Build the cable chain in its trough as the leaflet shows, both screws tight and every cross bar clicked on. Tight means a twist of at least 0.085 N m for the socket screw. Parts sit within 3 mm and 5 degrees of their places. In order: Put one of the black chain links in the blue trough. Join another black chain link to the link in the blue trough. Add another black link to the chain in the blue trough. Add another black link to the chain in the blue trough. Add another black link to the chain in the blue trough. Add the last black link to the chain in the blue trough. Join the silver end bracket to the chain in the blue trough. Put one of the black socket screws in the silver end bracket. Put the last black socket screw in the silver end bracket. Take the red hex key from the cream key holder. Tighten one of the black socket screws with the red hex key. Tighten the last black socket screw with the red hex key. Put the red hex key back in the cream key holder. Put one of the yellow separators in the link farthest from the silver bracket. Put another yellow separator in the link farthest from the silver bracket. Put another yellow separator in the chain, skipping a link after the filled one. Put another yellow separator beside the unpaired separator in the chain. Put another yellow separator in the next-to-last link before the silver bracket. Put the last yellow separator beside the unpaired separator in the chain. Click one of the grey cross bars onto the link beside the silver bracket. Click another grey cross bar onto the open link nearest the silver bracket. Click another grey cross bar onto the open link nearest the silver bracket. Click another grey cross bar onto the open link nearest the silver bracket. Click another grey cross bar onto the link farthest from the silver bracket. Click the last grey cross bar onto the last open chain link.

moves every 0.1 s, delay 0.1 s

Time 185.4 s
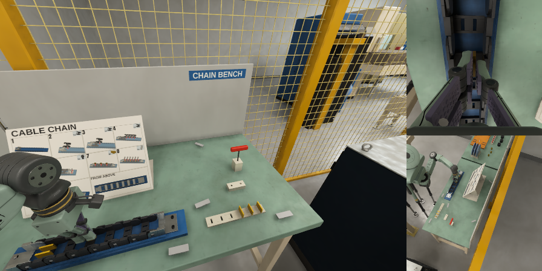C531 R419613300499600504474496596003e411571210 E480531

hold
R500500500500500500510
R500500500500500500503
hold
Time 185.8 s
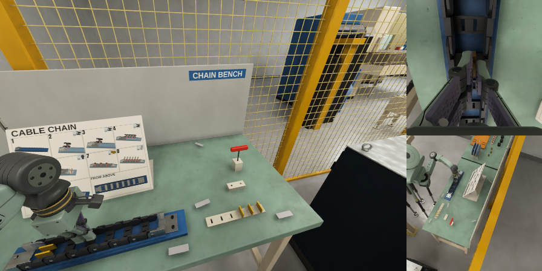C531 R419613300499600504474496596004e411571210 E480531

hold
hold
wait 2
R500492500
R503484501500499500500e504480500
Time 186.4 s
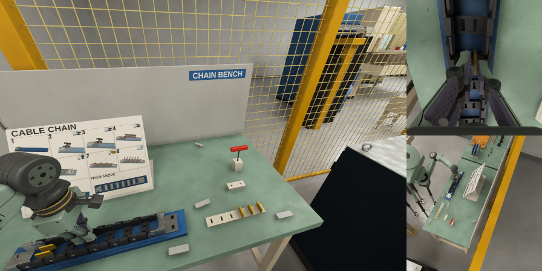C531 R419613300499600504474496596008e411571210 E480531

R517483503500493500500e508465502
R533488506500487500500e506469507
R548492510499481500500e503472516
R558495512499477499505e501473525
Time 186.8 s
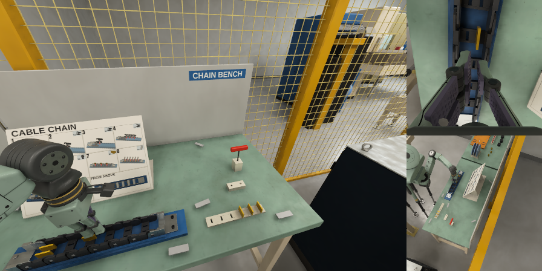C531 R428606302498600504461496592008e413560211 E480531

R563498512500476499500e496484534
R563500512500476499503e492493542
R563501512500475498500e492498552
R562501513500475498500e494500559
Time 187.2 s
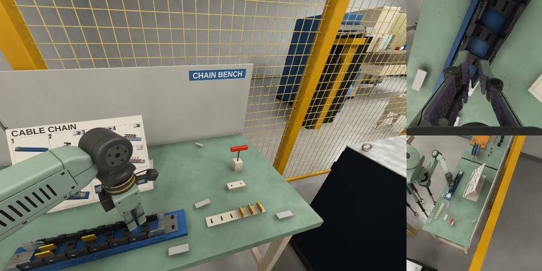C531 R455605308497600502431496572011e412551226 E480531

R563502512500475498500e497503566
R565502513500475499500e503504575
R564503513500475499500e511504578
R565504513500475498503e519503577
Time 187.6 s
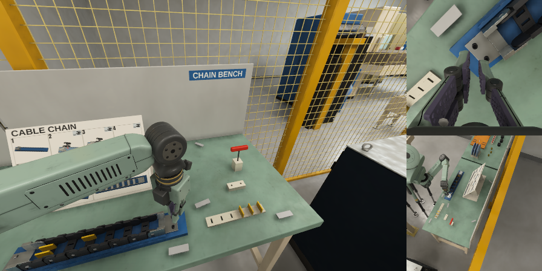C531 R483606313497600501409497542011e411551254 E480531

R563505512500475498500e526504573
R562505512500475498500e533507571
R563506513500476498500e539505566
R560508512500477499500e543503558
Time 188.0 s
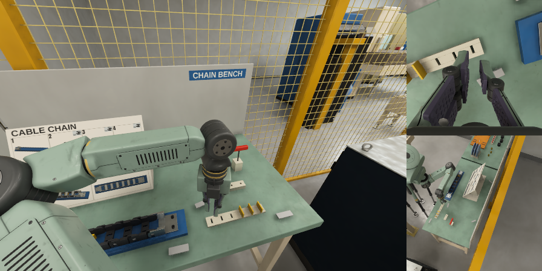C531 R510608318499600500400499505014e423552286 E480531

R551509510501480499500e539504545
R540509508501484498500e532510534
R527510505500489498500e521512523
R513511503500495499500e509508511
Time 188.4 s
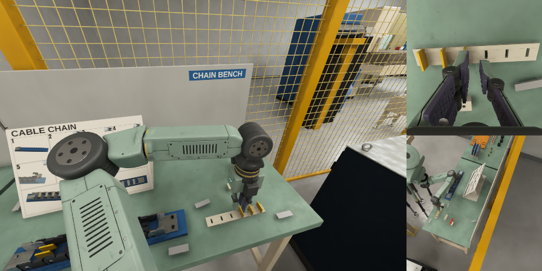C531 R531612322499600499403499477014e442554309 E480531

R505507501501498499500e503504504
R501502501
hold
hold
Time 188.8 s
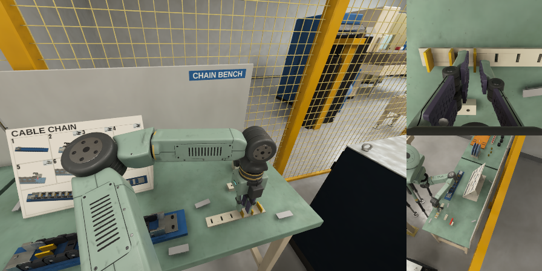C531 R532614323500600500403500475014e443555311 E480531

R499502500
R499505500
R500507500
R500506500
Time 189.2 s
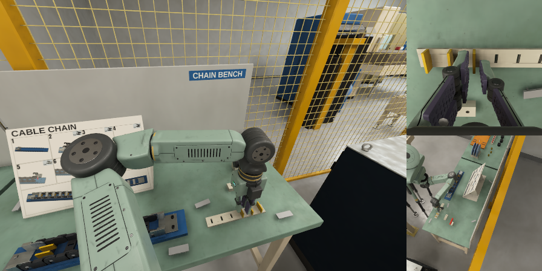C531 R532616323500600500403500475014e442556311 E480531

R500504500
R500503500
hold
hold
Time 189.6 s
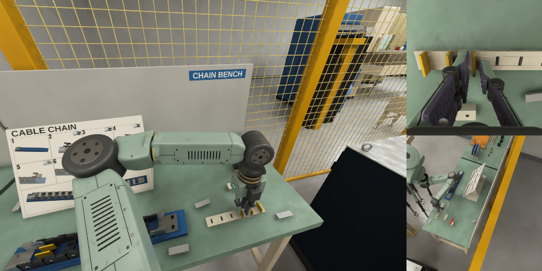C531 R532618323500600500403500475014e442557311 E480531

hold
R500500500500500500486
hold
hold
hold
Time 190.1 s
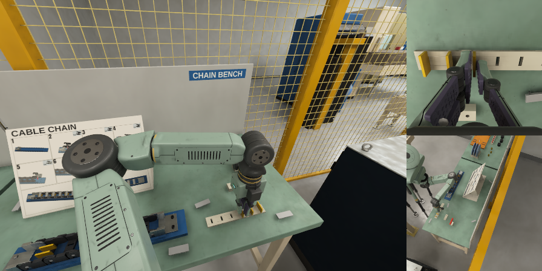C531 R532618323500600500403500475004e442557311 E480531

hold
hold
R500491500
R500475500
